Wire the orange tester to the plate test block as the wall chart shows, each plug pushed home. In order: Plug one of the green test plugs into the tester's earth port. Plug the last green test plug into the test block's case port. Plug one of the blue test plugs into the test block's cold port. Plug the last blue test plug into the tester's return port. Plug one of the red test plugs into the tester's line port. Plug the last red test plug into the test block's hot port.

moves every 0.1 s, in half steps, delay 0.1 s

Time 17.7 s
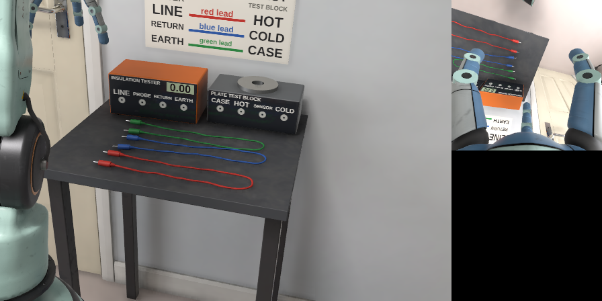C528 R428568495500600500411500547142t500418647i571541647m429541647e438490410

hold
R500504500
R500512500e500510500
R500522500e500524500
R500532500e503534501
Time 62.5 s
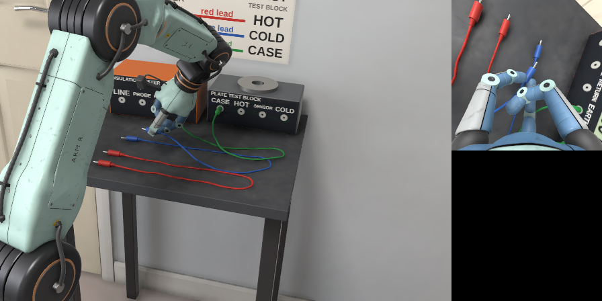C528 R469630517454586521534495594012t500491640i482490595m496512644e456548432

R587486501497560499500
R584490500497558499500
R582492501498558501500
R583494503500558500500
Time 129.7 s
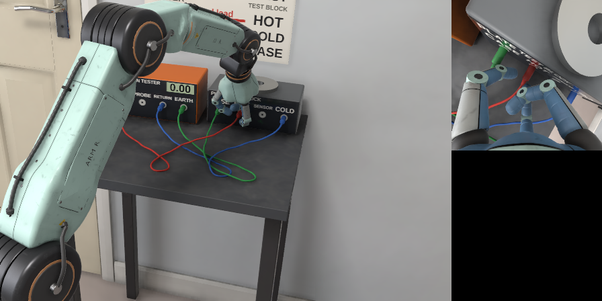C528 R517629543508587549599500483030t500474640i482490595m480512646e464556442

R500452474
R494440458
R487430439
R479426425
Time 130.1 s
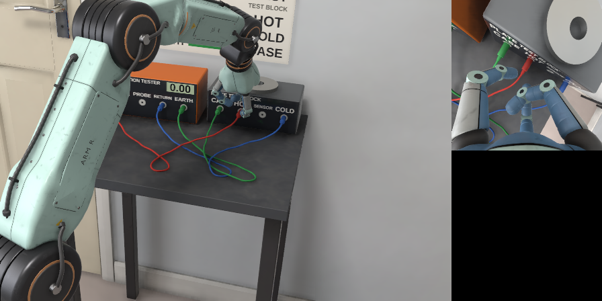C528 R516620538508587549599500483030t500474640i482490595m480512646e462552437

R475434414
R474444409
R478462423
R484476443
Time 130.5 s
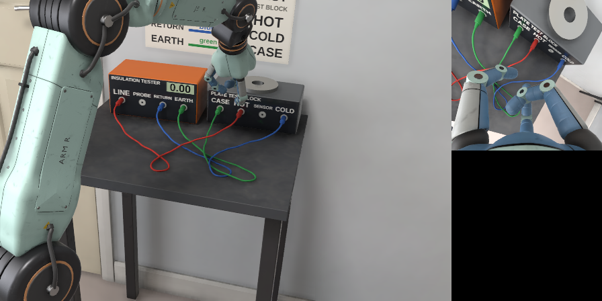C528 R511605520509587549599500483030t500474640i482490595m480512646e452543421

R492488469
R498496489
hold
hold
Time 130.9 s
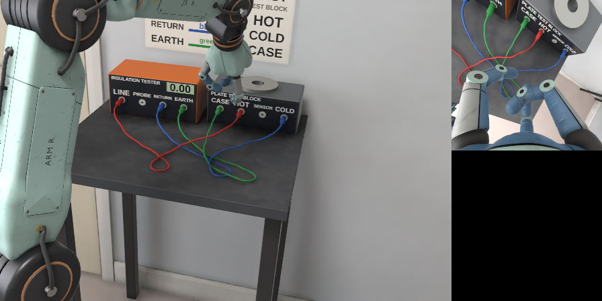C528 R509602512508587549599500483030t500474640i482490595m480512646e447540415

hold
hold
hold
hold
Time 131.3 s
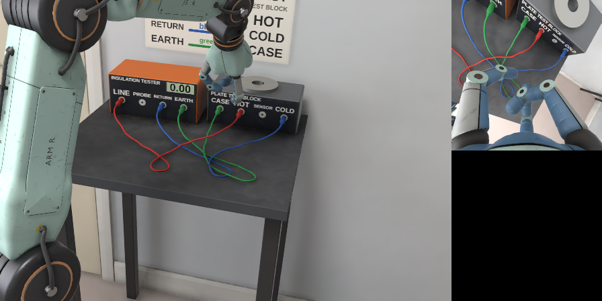C528 R509602512508587549599500483030t500474640i482490595m480512646e447540415

hold
hold
hold
